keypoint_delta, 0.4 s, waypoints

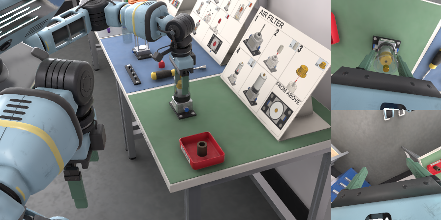R -170 511 520, 0 100 0, 2 0 100, 110. L 22 678 1106, 0 100 0, -28 0 96, 60. Base. Camera 774, -3 57 82, 100 5 0

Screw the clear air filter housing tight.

R500500500 L500474500487499520512499480 B500500501
